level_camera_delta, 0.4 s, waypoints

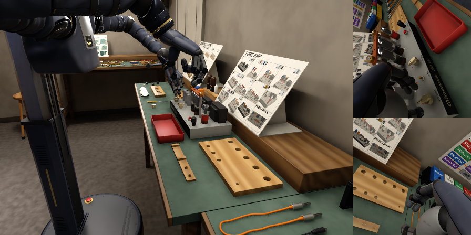R 24 138 589, 0 100 0, 100 0 6, 30, tips 15 24 124, 23 69 125, 6 70 125, -10 40 66, -21 39 60. L -4 343 1189, 24 97 9, -35 0 94, 31, tips 14 -24 125, 24 -70 125, 6 -69 125, -10 -40 66, -21 -39 60. Base. Camera 450, 0 38 92, 100 0 0

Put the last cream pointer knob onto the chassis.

R500500500500500500501t500500500i500501500m500501500r500500500l500500500 L481496506500461500500t500500500i500500500m500500500r500500499l500500499 B500500500
